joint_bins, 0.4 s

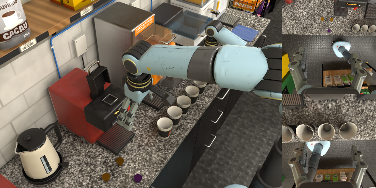R joints 27 0 81 0 -108 0, 515 -241 200, 0 0 -100, 0 -100 0, 104. L joints -18 130 94 135 -62 1, 448 485 531, 12 -10 -99, -1 -100 10, 104. Torso joints 747. Camera 99 959 1177, 41 -59 -70, -82 -57 0

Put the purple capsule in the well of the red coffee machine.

128 128 128 128 128 128 255 136 69 135 88 148 127 255 128
